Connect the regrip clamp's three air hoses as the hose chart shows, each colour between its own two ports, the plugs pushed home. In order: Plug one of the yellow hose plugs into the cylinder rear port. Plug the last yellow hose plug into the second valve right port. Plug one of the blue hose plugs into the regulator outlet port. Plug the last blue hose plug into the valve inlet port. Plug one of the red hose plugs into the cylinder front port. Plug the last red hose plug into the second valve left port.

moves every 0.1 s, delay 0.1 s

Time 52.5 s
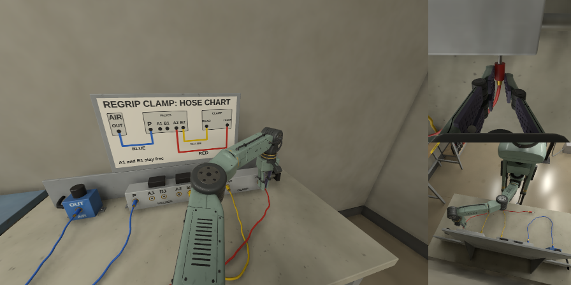C521 R557607394500600500597500524015e494560331

R498500511
R498500511
R498500511
R497500513
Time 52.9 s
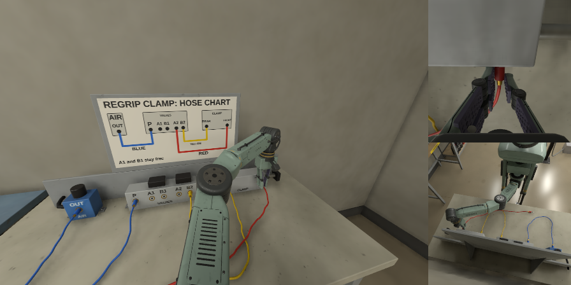C521 R557607397500600498597501524015e497561332

R497500513
R497500511
hold
hold
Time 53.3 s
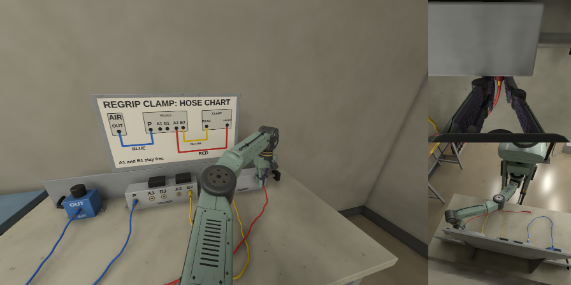C521 R556607399500600498597501524015e500562332

R500501503
R501501499
R501501498
hold
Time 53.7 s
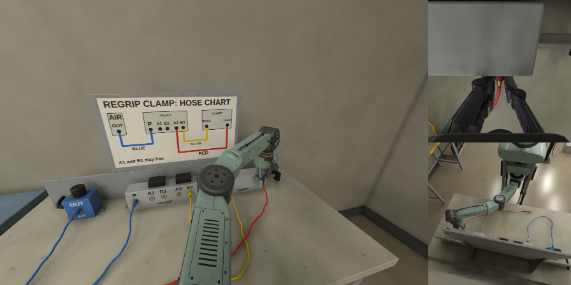C521 R556607399500600500597500524015e499562331

hold
R501500499500500500514
R501500499500500500511
hold
